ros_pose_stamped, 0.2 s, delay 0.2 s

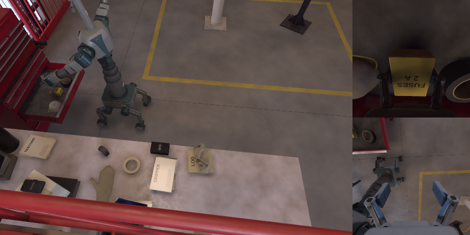R 341 -396 580, 0 0 -100, 0 -100 0, 96. L 562 144 30, -1 0 -100, -1 -100 0, 69. Base. Camera -778 1370 1727, 7 -53 -84, -99 -12 -1
right_pose: {position: {x: 0.3406, y: -0.3961, z: 0.5795}, orientation: {x: -1.000, y: 0.000, z: 0.001, w: 0.001}}
right_gripper: {position: 0.0960}
left_pose: {position: {x: 0.5621, y: 0.1440, z: 0.0301}, orientation: {x: -1.000, y: 0.004, z: 0.005, w: 0.002}}
left_gripper: {position: 0.0689}
base: {forward: 0.0000, left: 0.0000, turn_left: 0.000}

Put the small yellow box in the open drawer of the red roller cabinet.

right_pose: {position: {x: 0.3405, y: -0.3961, z: 0.5794}, orientation: {x: -1.000, y: 0.000, z: 0.001, w: 0.001}}
left_pose: {position: {x: 0.5621, y: 0.1431, z: 0.0196}, orientation: {x: -1.000, y: 0.004, z: 0.003, w: 0.002}}
left_gripper: {position: 0.0580}
base: {forward: 0.0000, left: -0.0001, turn_left: 0.000}
